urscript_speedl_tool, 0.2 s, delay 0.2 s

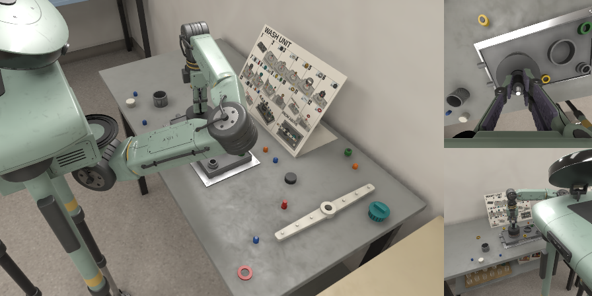R -78 696 934, 0 100 0, 24 0 -97, 18. Base. Camera 824, 0 69 72, 100 0 0

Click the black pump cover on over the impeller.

speedl(in_tool([0.000, 0.000, 0.000, 0.00, 0.00, 0.00]), a=5)
rq_move(233)
set_base([0.000, 0.000, 0.00])
